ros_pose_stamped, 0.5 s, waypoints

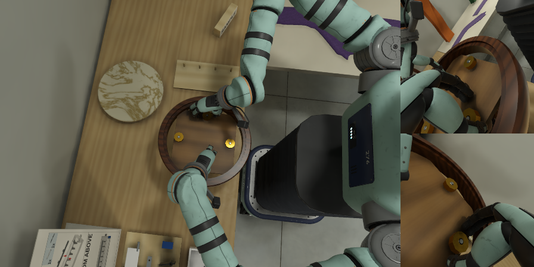R 483 -93 985, 0 0 -100, 100 5 0, 42, tips 13 11 104, 20 66 105, 5 66 105. L 466 60 986, 0 0 -100, 30 95 0, 41, tips 12 -12 104, 20 -65 105, 5 -65 105. Base. Camera 484 191 1841, 1 -25 -97, -99 -11 2
right_pose: {position: {x: 0.4827, y: -0.0932, z: 0.9855}, orientation: {x: 0.691, y: 0.723, z: 0.003, w: 0.000}}
right_gripper: {position: 0.0424}
right_thumb: {thumb_x: 0.0132, thumb_y: 0.0107, thumb_z: 0.1037}
right_index: {index_x: 0.0200, index_y: 0.0656, index_z: 0.1050}
right_middle: {middle_x: 0.0052, middle_y: 0.0658, middle_z: 0.1050}
left_pose: {position: {x: 0.4661, y: 0.0603, z: 0.9859}, orientation: {x: 0.152, y: 0.988, z: 0.000, w: 0.002}}
left_gripper: {position: 0.0410}
left_thumb: {thumb_x: 0.0121, thumb_y: -0.0118, thumb_z: 0.1044}
left_index: {index_x: 0.0199, index_y: -0.0652, index_z: 0.1052}
left_middle: {middle_x: 0.0052, middle_y: -0.0655, middle_z: 0.1051}
base: {forward: 0.0000, left: 0.0000, turn_left: 0.000}

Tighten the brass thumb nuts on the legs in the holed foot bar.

right_pose: {position: {x: 0.4827, y: -0.0936, z: 1.0002}, orientation: {x: 0.691, y: 0.723, z: 0.002, w: 0.000}}
right_gripper: {position: 0.0400}
right_thumb: {thumb_x: 0.0122, thumb_y: 0.0127, thumb_z: 0.1047}
right_index: {index_x: 0.0205, index_y: 0.0653, index_z: 0.1053}
right_middle: {middle_x: 0.0052, middle_y: 0.0653, middle_z: 0.1056}
left_pose: {position: {x: 0.4660, y: 0.0602, z: 1.0005}, orientation: {x: 0.152, y: 0.988, z: 0.000, w: 0.001}}
left_gripper: {position: 0.0399}
left_thumb: {thumb_x: 0.0127, thumb_y: -0.0126, thumb_z: 0.1044}
left_index: {index_x: 0.0203, index_y: -0.0655, index_z: 0.1047}
left_middle: {middle_x: 0.0051, middle_y: -0.0651, middle_z: 0.1050}
base: {forward: -0.0001, left: 0.0000, turn_left: 0.000}
